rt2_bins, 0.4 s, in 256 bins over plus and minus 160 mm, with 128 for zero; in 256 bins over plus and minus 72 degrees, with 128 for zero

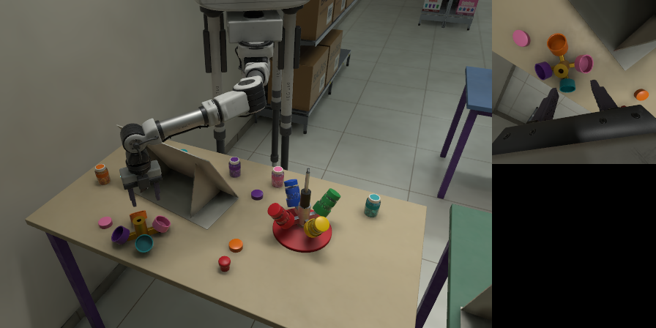R 730 -395 169, -2 -3 -100, -33 94 -2, 62. Base. Camera 1608 -149 926, -80 6 -59, 9 100 -2

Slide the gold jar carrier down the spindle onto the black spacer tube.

0 123 104 93 130 127 124 111 128 128 128
